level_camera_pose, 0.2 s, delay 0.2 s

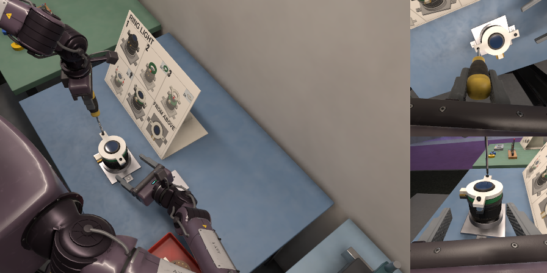R -182 947 477, -74 21 63, 65 0 76, 84. L -285 779 599, 0 100 0, 18 0 -98, 28. Base. Camera 1937, 3 85 53, 100 -4 0
R455737369426521563565500576084 L429695400500600500518500402028 B500500500

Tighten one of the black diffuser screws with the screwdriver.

L429695400500600500563500422000
